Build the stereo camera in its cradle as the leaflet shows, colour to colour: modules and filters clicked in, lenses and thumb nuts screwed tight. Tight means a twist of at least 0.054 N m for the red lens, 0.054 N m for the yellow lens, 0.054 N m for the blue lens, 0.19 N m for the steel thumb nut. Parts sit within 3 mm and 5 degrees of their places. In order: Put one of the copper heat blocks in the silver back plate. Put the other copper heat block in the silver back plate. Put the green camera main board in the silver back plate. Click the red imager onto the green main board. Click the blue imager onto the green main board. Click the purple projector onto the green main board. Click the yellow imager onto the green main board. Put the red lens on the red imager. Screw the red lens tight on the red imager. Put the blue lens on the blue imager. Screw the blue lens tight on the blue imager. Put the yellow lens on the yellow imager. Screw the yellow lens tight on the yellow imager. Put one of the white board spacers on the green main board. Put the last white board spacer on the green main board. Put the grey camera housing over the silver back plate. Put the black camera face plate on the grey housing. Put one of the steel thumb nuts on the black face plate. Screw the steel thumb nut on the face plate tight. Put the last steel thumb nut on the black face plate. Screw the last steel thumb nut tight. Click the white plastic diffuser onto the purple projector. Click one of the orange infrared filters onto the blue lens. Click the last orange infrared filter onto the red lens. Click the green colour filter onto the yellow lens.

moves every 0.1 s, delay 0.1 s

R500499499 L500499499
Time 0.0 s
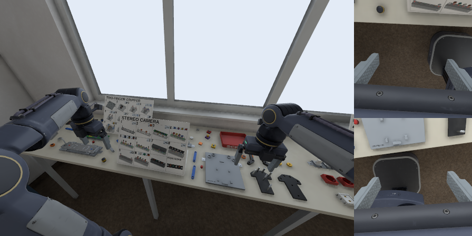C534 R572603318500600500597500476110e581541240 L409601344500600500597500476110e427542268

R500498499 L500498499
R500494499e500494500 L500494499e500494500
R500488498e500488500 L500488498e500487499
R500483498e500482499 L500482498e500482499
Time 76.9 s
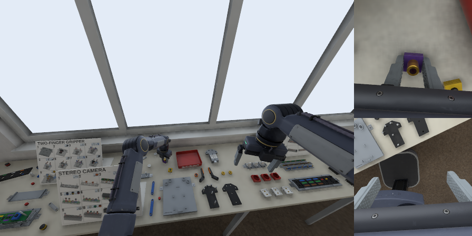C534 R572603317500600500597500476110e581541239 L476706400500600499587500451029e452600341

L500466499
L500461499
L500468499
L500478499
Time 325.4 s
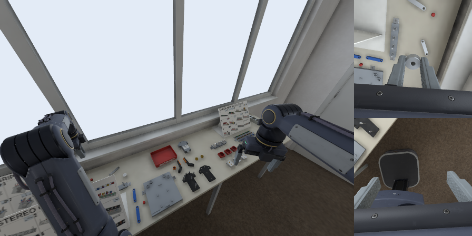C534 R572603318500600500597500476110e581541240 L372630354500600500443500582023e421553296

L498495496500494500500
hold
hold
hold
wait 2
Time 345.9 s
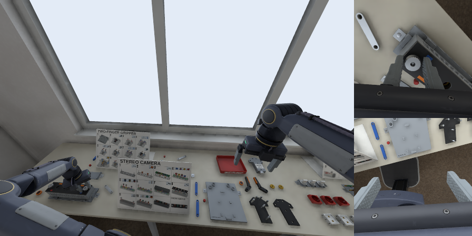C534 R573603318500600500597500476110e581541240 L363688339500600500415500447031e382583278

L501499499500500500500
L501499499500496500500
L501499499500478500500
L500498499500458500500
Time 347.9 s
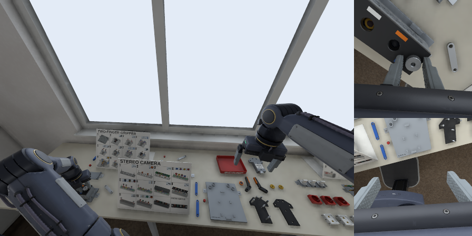C534 R573603318500600500597500476110e581541240 L363688339500600499573500569031e397573297

L500499499501449500500
L500499499500447500500
L501499499500448500500e507499509
L501499499500447500500
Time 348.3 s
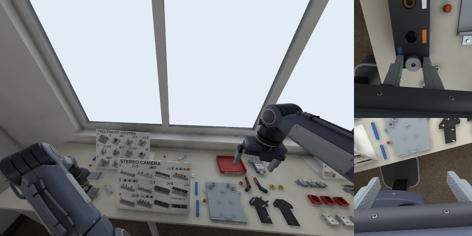C534 R572603318500600500597500476110e581541240 L362688339500600500502500600031e401572301

L501499498500447500500
L501499499500448500500
L501499499500447500500
L500499499500451500500
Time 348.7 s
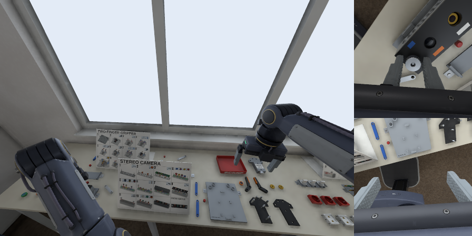C534 R572603318500600500597500476110e581541240 L363688339500600500430501571031e405572306

L500498499500470500500
L501498499500490501500
L501499499
hold
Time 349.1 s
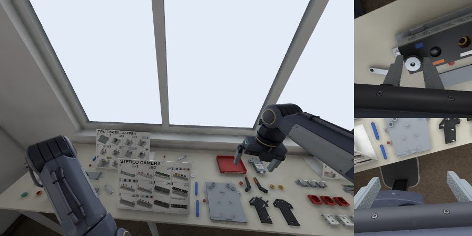C534 R572603318500600500597500476110e581541240 L363688339500600499413500550031e406572308

hold
hold
L500499499501500500469
hold
hold
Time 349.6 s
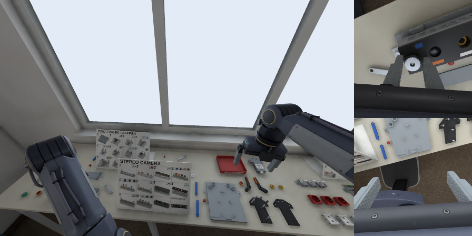C534 R572603318500600500597500476110e581541240 L362688339500600500413500550031e406572308

hold
hold
L500499499500500500500
L500499499500512500500
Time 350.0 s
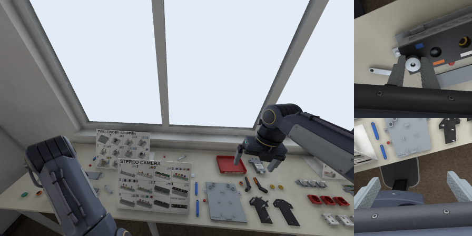C534 R572603318500600500597500476110e581541240 L362688339500600500413500550023e406572308

L500499499500533500500
L501500499500548500500
L501500499500552500500e489500487
L501500499500553500500
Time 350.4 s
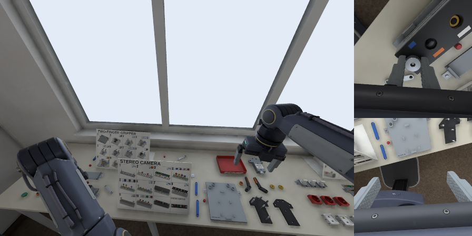C534 R572604318500600500597500476110e581541240 L362688339500600500459500591023e403572303

L501500499500552500500
L501500499500552500500
L501500499500553500500
L501500498500552500500
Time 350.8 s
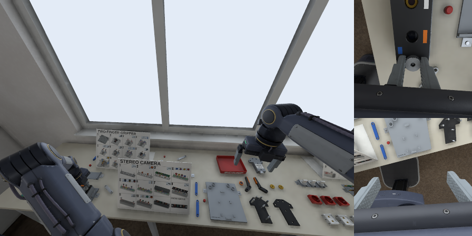C534 R572603318500600500597500476110e581541240 L362688339500600500537500593023e399572299

L501500498500552500500
L501500498500552500500
L501500498500552500500e489505488
L501500498499554500500
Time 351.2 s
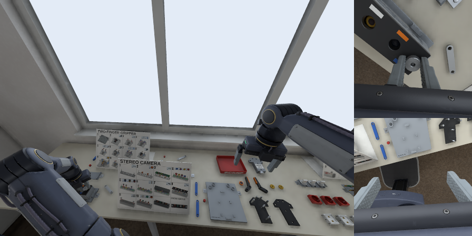C534 R572603318500600500597500476110e581541240 L362688339500600500592500539023e395573294

L501500498500553500500
L501500498500552500500
L500500498500552500500
L500500498500553500500
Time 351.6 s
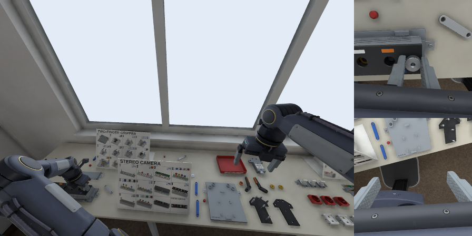C534 R572603318500600500597500476110e581541240 L363688339500600500592500461023e391575290

L500500498500553501500
L500500498500552501500
L500500498500553500500e490508489
L500500498500552500500
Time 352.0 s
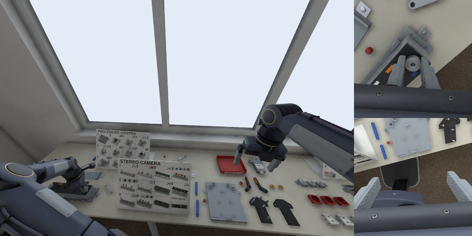C534 R572604318500600500597500476110e581541240 L363688339500600500536500407023e388577285

L500500498500553500500
L500500499500552500500
L500500499500552500500
L500500499500553500500
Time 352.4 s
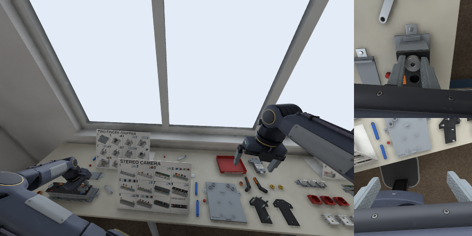C534 R572604318500600500597500476110e581541240 L363688339500600500457500410023e384581281

L500500499500552500500e492510490
L500500499500540500500
L500500499501520500500
hold
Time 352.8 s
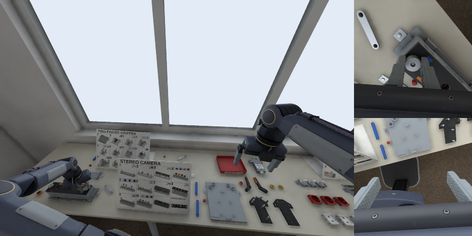C534 R573604318500600500597500476110e581541240 L363688339500600500416500446023e382583278

hold
L500500499500500500515
L500500499500500500507
hold
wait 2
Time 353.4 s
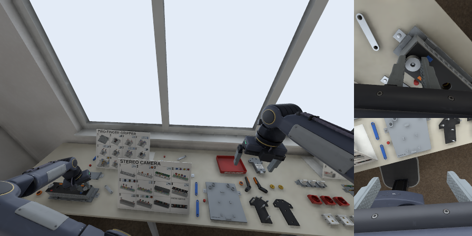C534 R573604318500600500597500476110e581541240 L362688339500600500415500447037e382583278

hold
L501499499500496500500
L501499499500477500500
L501498499500458500500
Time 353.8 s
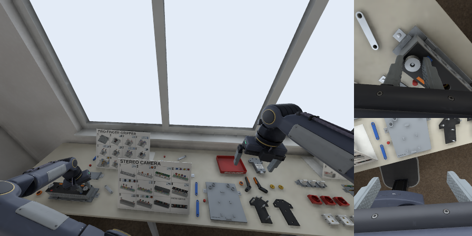C534 R573604318500600500597500476110e581541240 L362688339500600500424500435030e383583279

L501498500500449500500
L501499499500448501500
L501499499500448501500
L501498499501447500500e506494507
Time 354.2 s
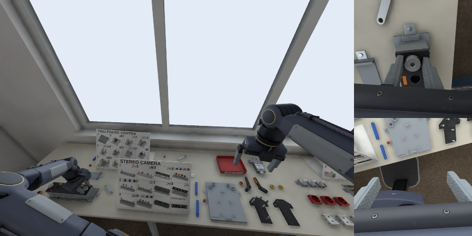C534 R573604318500600500597500476110e581541240 L363688339500600500492500400030e386579284

L501498499501448500500
L500498499500448500500
L501498499500448500500
L501499499500448500500
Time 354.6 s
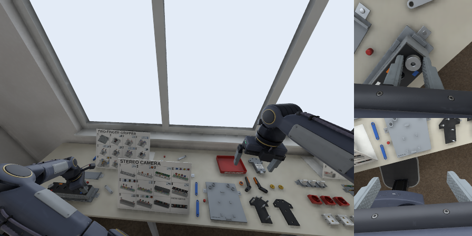C534 R573603318500600500597500476110e581541240 L363688339500600500566500425030e389576287

L501499499500447500500
L500499499500447500500e506497508
L500499499500447500500
L500499498500448500500
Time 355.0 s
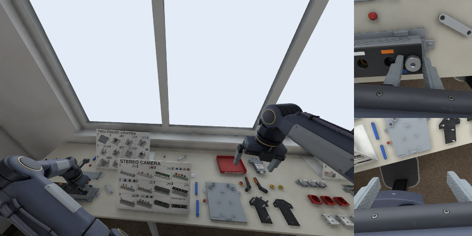C534 R573603318500600500597500476110e581541240 L362688339500600500600500496030e393574291

L501498499500449500500
L501498499500448500500
L501499499500447500500
L501499498500447500500
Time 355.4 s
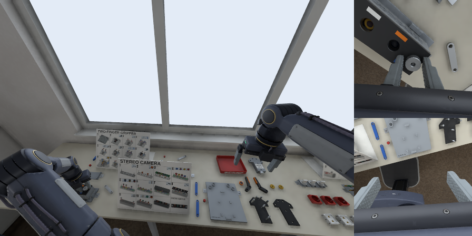C534 R573603318500600500597500476110e581541240 L362688339500600500574500568030e397573296

L501499499500446500500
L500498499500447500500
L500499499500448500500e507499508
L501499499500448501500
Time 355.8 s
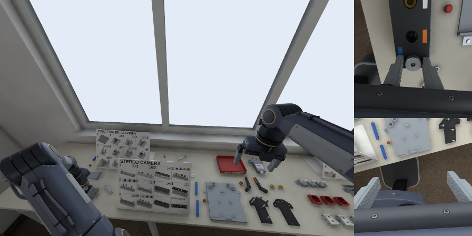C534 R572603318500600500597500476110e581541240 L362688339500600500501500600030e400572301

L501499499500449501500
L501499499501448500500
L500499499501448500500
L501499498500451500500
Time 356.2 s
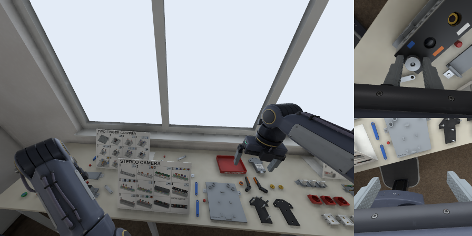C534 R572603318500600500597500476110e581541240 L362688339500600500429500570030e405572306

L501499499500471500500
L501499499500489500500
hold
hold
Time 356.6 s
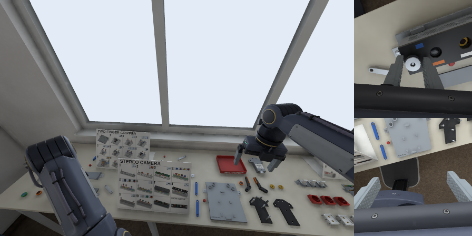C534 R572603318500600500597500476110e581541240 L363688339500600500413500549030e406572308

L500499499500501500469
hold
hold
hold
hold
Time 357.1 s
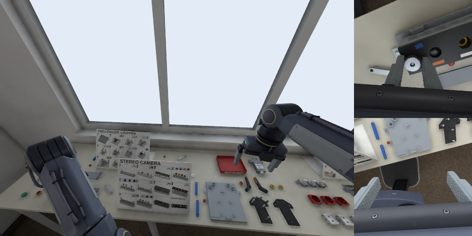C534 R572603318500600500597500476110e581541240 L362688339501600499413501549024e406572308

hold
L500498499501504501500
L500499499501522501500
L500499499500542500500
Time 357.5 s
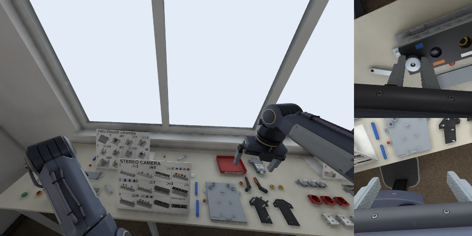C534 R572603318500600500597500476110e581541240 L363688339500600500416500555023e405572307

L500500499500551500500e489500487
L501500499500553500500
L501500499500552500500
L501500499500552500500
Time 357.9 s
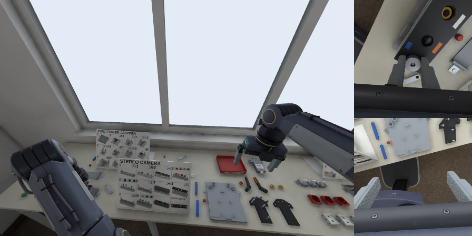C534 R572603318500600500597500476110e581541240 L362688339500600500478500597023e401572302

L501500499500553500500
L501500499500552500500
L501500498500553500500
L501500498500552500500
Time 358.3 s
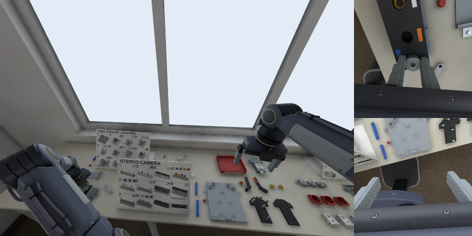C534 R572603318500600500597500476110e581541240 L362688339500600500555500584023e397572297

L501500498500552500500
L501500498500553500500e489505488
L501500498500552500500
L501500498500552500500
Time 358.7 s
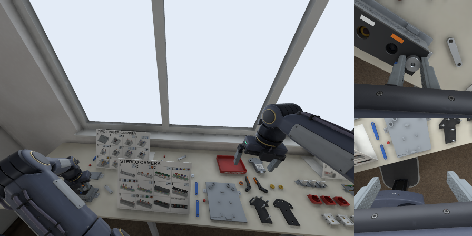C534 R572603318500600500597500476110e581541240 L363688339500600500598500519023e393574292

L500500498499552500500
L500500498499553500500
L500500498500552500500
L500500498500552500500
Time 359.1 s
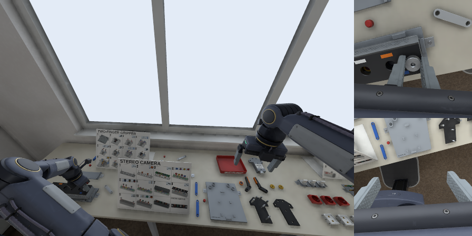C534 R572603318500600500597500476110e581541240 L363688339500600500583500444023e390576288

L500500498500553500500e490507488
L500500498500552500500
L500500498500553500500
L500500499500553500500
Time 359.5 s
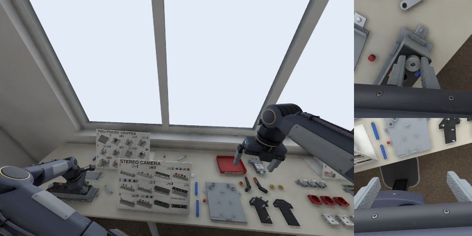C534 R572604318500600500597500476110e581541240 L363688339500600500517500401023e386579284

L500500499500552500500
L500500499500552500500
L500500499500552500500e492510490
L500500499500548500500
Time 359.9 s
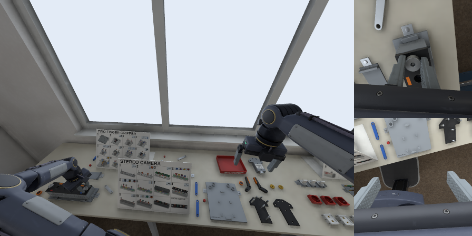C534 R573604318500600500597500476110e581541240 L363688339500600500440500420023e383582280

L500500499500529500500
L500500499500510500500
hold
L500500499500500500500
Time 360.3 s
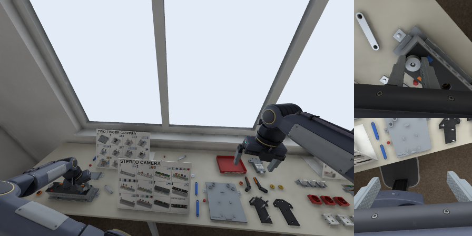C534 R572603318500600500597500476110e581541240 L363688339500600500416500446023e382583278

hold
L500500499500500500514
L500500499500499500508
hold
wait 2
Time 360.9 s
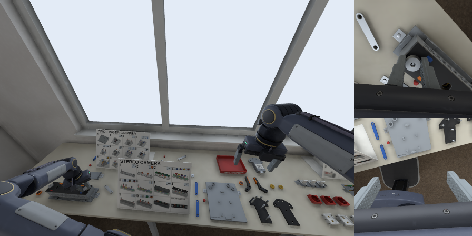C534 R572603318500600500597500476110e581541240 L362688339500600500416500447031e382583278

hold
L501499499500496500500
L501499499500478500500
L501498499500458500500
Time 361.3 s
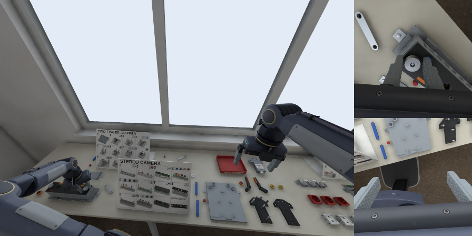C534 R573603318500600500597500476110e581541240 L362689339500600500419500441031e383583279

L501498500501449500500
L501498499501447501500
L501499499500447500500e506494508
L501498499500448500500
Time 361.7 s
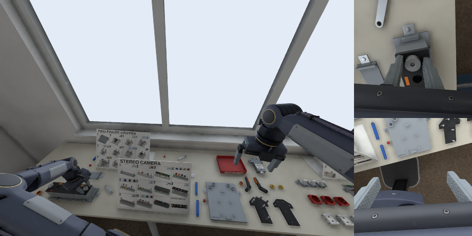C534 R573603318500600500597500476110e581541240 L363688339500600500483500401031e386579283

L501499498500448500500
L501499499500448500500
L500499499500448500500
L500498499500447500500
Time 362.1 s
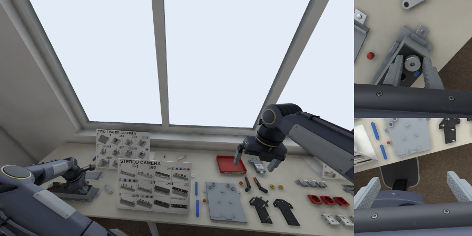C534 R573603318500600500597500476110e581541240 L363688339500600500559500419031e389576287

L501498499500448500500e506496508
L501498499500448500500
L500499498500448500500
L500499499500449500500
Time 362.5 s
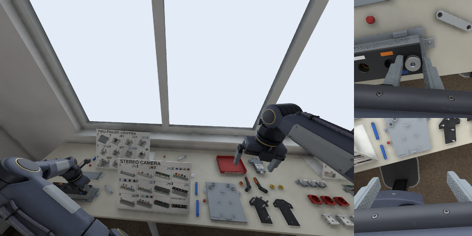C534 R573603318500600500597500476110e581541240 L363688339500600500599500486031e393574291

L501499499500448500500
L501499499500447500500
L501499499500446500500
L500498499500447500500
